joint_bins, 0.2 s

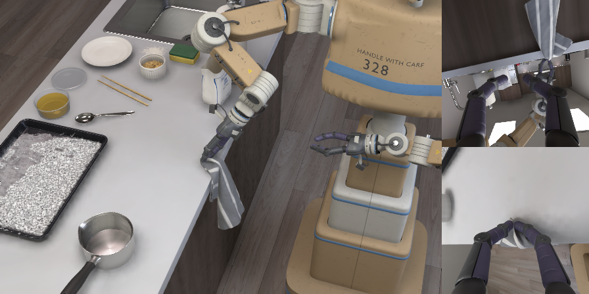R joints 103 52 -137 131 -85 -49 17, 333 -485 929, 40 -48 -78, -82 20 -54, 0, tips 0 -10 148, 0 5 148. L joints 54 5 -121 101 19 -13 -51, 178 -189 926, -2 -97 -26, 98 -6 17, 26, tips 0 21 146, 0 -21 147. Torso joints 554. Camera 1513 -12 2239, -66 -24 -71, -32 95 -2

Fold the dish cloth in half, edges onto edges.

128 128 128 128 128 128 128 0 128 128 128 128 128 128 128 128 128 128 128 128 128 53 128 128 128 128 128 128 128
